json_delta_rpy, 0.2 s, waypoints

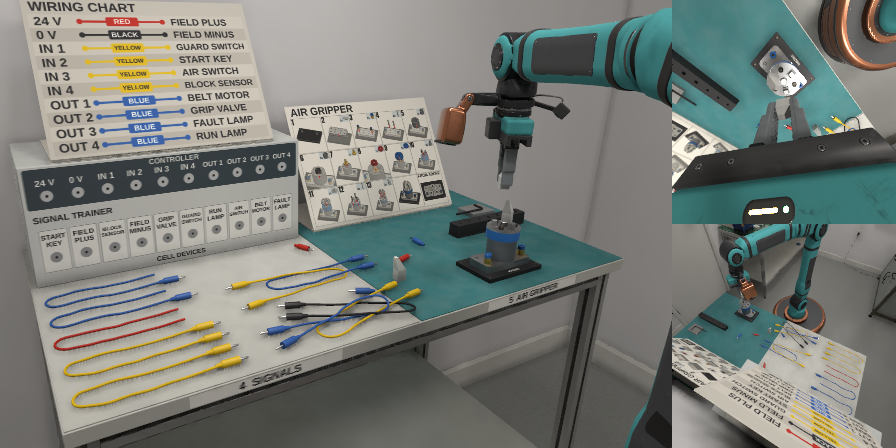R 593 -13 188, 0 -1 -100, -98 18 0, 17. Base. Camera -397 497 485, 92 -17 -35, -17 -98 2

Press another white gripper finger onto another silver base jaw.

{"arm": {"position": {"x": 1.4, "y": 11.1, "z": -45.2}, "rotation": {"roll": 0.4, "pitch": 0.0, "yaw": 1.0}, "grip": 0.08}, "base": {"forward": 0.0, "left": -0.1, "turn_left": 0.0}}
